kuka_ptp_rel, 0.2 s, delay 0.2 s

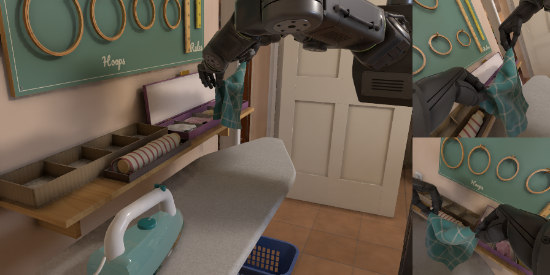R joints 84 36 -73 129 47 -76 90, 469 15 1248, 15 41 -90, 96 15 23, 0, tips 10 36 105, 17 41 105, 2 39 106, -11 38 102, -23 40 92. L joints 135 68 -146 122 -36 9 148, 481 168 1202, 13 -50 -86, -74 53 -42, 0, tips 14 -37 104, 19 -47 106, 4 -44 105, -10 -39 102, -23 -40 92. Torso joints 870. Base. Camera -1 1079 1366, 47 -83 -30, -87 -50 0

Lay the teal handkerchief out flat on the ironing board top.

R: PTP_REL {A1 2.72, A2 -0.06, A3 -2.47, A4 -0.38, A5 0.27, A6 0.96, A7 -0.67}
L: PTP_REL {A1 -0.97, A2 0.69, A3 1.32, A4 -0.43, A5 0.60, A6 0.82, A7 -0.38}
L: GRIP(7.4)
L: SET_thumb({thumb_x -0.5, thumb_y 11.1, thumb_z 2.5})
L: SET_index({index_x -0.1, index_y -7.2, index_z 1.0})
L: SET_middle({middle_x -0.1, middle_y -6.1, middle_z 1.0})
L: SET_ring({ring_x 0.0, ring_y -7.1, ring_z -0.1})
L: SET_little({little_x -0.4, little_y -7.8, little_z -0.1})
SET_torso({t1 -2.0})
